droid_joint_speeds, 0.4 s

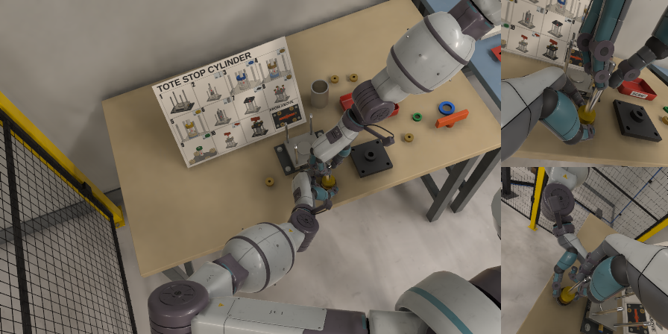R joints 143 22 -138 115 103 -10 -1, 595 65 140, 0 0 -100, 22 98 0, 2, tips 21 46 152, 34 67 154, 9 70 154. L joints -66 127 46 122 -28 -30 172, 597 70 34, 3 -76 -65, -100 -4 0, 22, tips 22 -27 153, 23 -84 155, 9 -56 79. Torso joints 451. Base. Camera 121 444 1350, 44 -14 -89, -52 -85 -12

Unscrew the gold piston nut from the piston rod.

[-0.12, 0.14, 0.17, 0.09, -1.27, -0.25, 1.39, 1.00, 0.000, 0.000, 0.000, 0.000, 0.000, 0.000, 0.000, 0.000, 0.000, -0.01, 0.00, 0.01, -0.01, -0.01, 0.01, 0.01, 0.94, 0.000, 0.000, 0.000, 0.000, 0.000, 0.000, 0.000, 0.000, 0.000, 0.002, 0.000, 0.000, 0.000]
